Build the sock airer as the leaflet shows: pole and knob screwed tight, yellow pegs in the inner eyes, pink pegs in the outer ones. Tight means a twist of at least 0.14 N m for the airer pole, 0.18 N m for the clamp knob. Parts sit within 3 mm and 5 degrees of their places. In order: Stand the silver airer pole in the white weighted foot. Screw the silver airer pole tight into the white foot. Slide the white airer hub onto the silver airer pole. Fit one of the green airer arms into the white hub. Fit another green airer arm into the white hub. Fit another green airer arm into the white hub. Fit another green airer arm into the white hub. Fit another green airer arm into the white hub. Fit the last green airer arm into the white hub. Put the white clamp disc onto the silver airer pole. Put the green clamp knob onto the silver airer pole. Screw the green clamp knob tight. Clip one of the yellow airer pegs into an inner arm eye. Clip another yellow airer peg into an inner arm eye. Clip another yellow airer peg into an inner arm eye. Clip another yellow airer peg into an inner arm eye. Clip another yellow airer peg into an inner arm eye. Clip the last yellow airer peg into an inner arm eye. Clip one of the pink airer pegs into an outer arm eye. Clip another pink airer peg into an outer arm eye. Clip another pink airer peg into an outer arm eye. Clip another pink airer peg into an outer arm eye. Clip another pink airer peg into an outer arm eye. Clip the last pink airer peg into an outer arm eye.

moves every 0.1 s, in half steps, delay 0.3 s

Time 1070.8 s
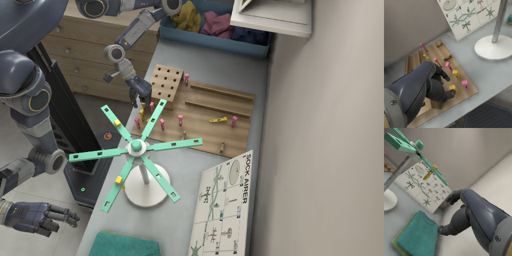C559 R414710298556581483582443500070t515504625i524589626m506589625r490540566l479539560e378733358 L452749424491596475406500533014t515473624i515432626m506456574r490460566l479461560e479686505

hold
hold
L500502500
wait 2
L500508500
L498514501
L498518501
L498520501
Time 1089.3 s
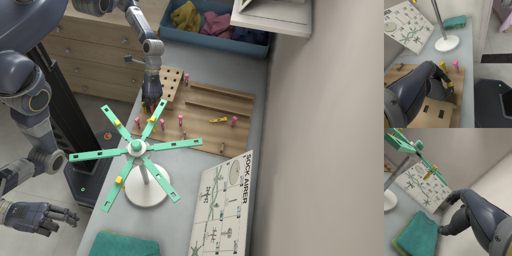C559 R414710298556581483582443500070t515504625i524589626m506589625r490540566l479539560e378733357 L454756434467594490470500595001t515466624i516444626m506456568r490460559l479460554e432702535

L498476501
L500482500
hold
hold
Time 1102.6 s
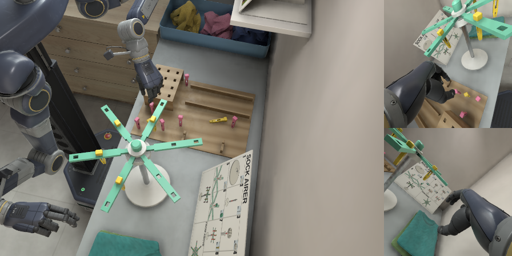C559 R414710298556581483582443500070t515504625i524589626m506589625r490540566l479539560e378733357 L462717413491599494439499579015t515474624i515432626m506457574r490460566l479461560e482653509

L496586499
L496574499
L498556499e493540496
L498540499
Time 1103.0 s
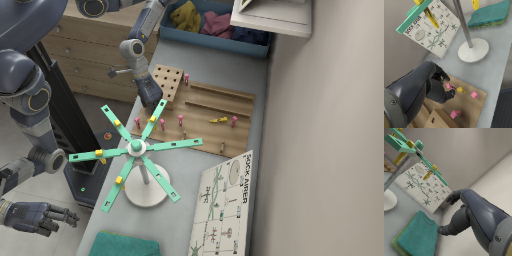C559 R414710298556581483582443500070t515504625i524589626m506589625r490540566l479539560e378733358 L461738413492600495438499578015t515474624i515432626m506457574r490460566l479461560e483669506

L498522499
hold
L501502502
hold
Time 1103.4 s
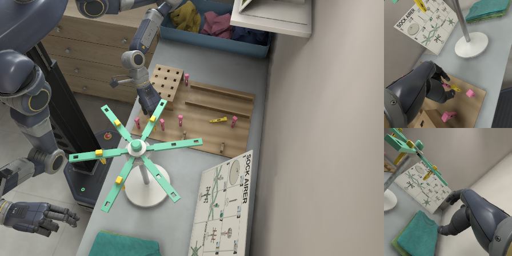C559 R414710298556581483582443500070t515504625i524589626m506589625r490540566l479539560e378733358 L461749413492600495438499578015t515474624i515432626m506457574r490460566l479461560e481679506

hold
hold
L500502500
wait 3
L500506500499500498500
L498512501
L498518501
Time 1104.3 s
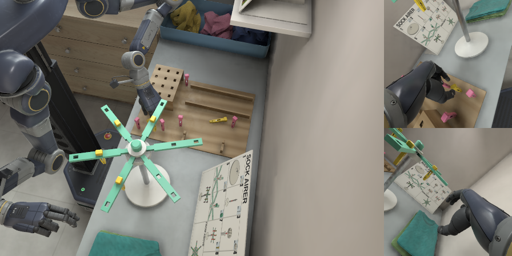C559 R414710298556581483582443500070t515504625i524589626m506589625r490540566l479539560e378733358 L461749413493600495438499578015t515474624i515432626m506457574r490460566l479461560e481679506

L498520501
L499522502
L499524502
L500520500
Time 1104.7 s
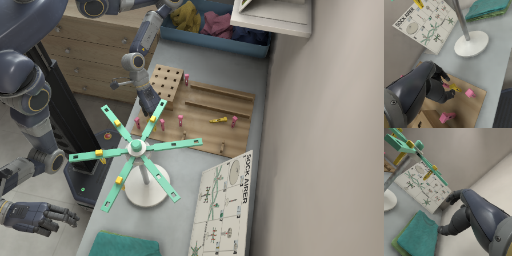C559 R414710298556581483582443500070t515504625i524589626m506589625r490540566l479539560e378733358 L461751413493600495438500578015t515474624i515432626m506457574r490460566l479461560e481681506

L500514500
L498510501e501500498
L498506501
hold
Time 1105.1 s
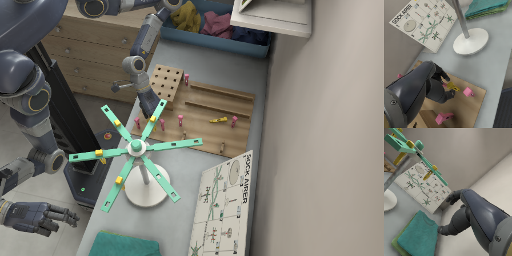C559 R414710298556581483582443500070t515504625i524589626m506589625r490540566l479539560e378733358 L461755413493600495438500578015t515474624i515432626m506457574r490460566l479461560e480684506

hold
Lt500496500i501507499
hold
Lt500496500i501507500
Lt500496500i500504500
Li500504500
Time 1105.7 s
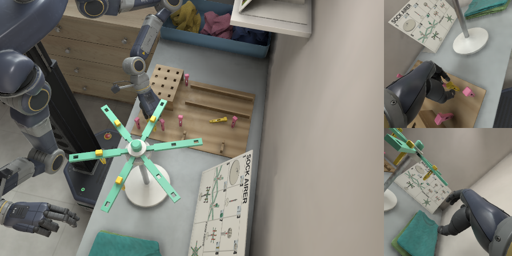C559 R414710298556581483582443500070t515504625i524589626m506589625r490540566l479539560e378733358 L461756413493600495438500578013t515473624i515433626m506457574r490460566l479461560e480684505

Lt500496500i501505500
Lt500498499i500503499
Lt500494498i501507497m500500498r500500498l500500498
Lt501493498m500500497r500500497
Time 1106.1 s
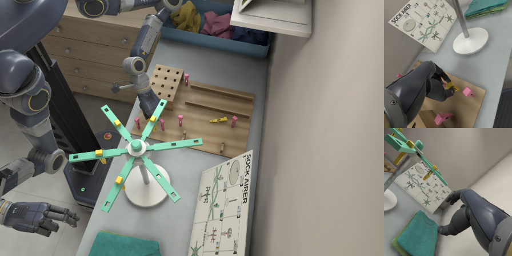C559 R414710298556581483582443500070t515504625i524589626m506589625r490540566l479539560e378733358 L461756413493600495438500578005t515468624i516440626m506456574r490460566l479461560e480684505

Lt501492498i501507498m500500497l501500497
Lm500500497r500500497
Lm500500497r500500497l500500497
Lm500500497
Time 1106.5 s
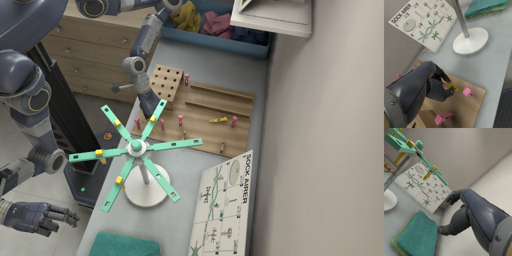C559 R414710298556581483582443500070t515504625i524589626m506589625r490540566l479539560e378733358 L461756413493600495438500578004t515468624i516442625m506456572r490460564l479461558e480684505

Lm500500497r500500497l500500498
L501496502
L501490502m500500497r500499498l500499498
L498484501
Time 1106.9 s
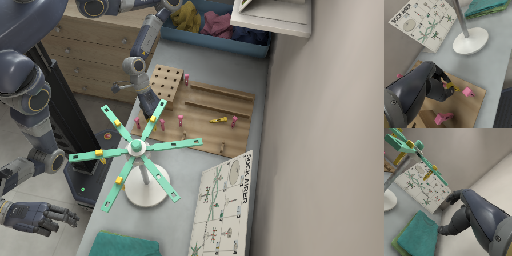C559 R414710298556581483582443500070t515504625i524589626m506589625r490540566l479539560e378733358 L461756413493600495438500578004t515468624i516442625m507456569r490460561l479461555e480684505

L498478501
L498476501r499499499l500499499
L501478502
L498488501
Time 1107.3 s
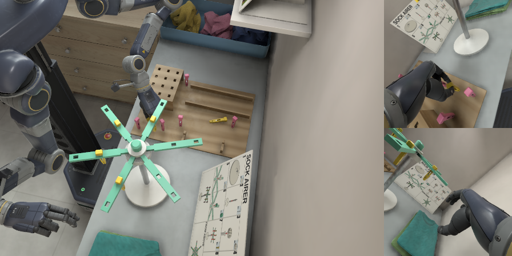C559 R414710298556581483582443500070t515504625i524589626m506589625r490540566l479539560e378733358 L461753413493600495437500578004t515468624i516442625m507456565r490459558l479460553e480682506

hold
hold
hold
L498488501
